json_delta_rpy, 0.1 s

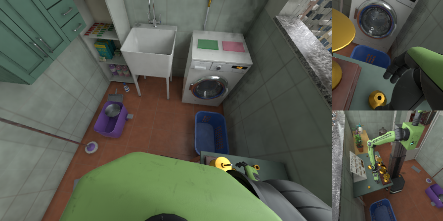R 189 -425 106, 3 14 -99, 98 -21 0, 52, tips 15 13 124, 24 80 125, 6 81 125, -10 40 66. Base. Camera 114 12 886, 47 9 -88, 18 -98 0

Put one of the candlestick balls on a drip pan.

{"arm": {"position": {"x": 0.0, "y": -0.3, "z": -4.1}, "rotation": {"roll": 0.0, "pitch": 0.0, "yaw": -1.5}}}
